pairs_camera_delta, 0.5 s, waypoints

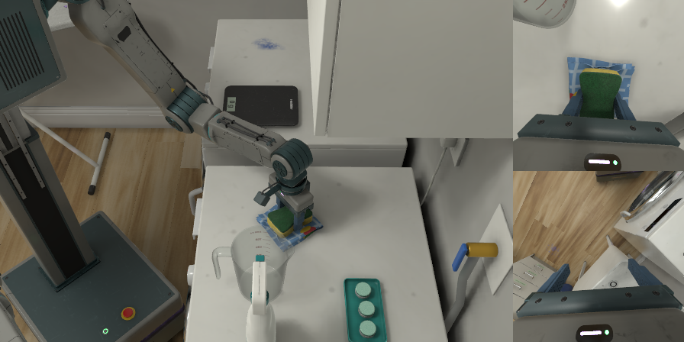R -287 422 862, 2 65 76, 73 -53 43, 110. L 80 110 1315, 3 65 76, -58 -61 54, 53. Camera 1102, -2 -65 -76

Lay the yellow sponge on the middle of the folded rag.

R: position x=+0 y=+0 z=+0 rotation rx=+0.0 ry=+0.1 rz=+0.0 | L: position x=-1 y=+1 z=+2 rotation rx=+0.0 ry=+0.1 rz=+0.0 grip=+27
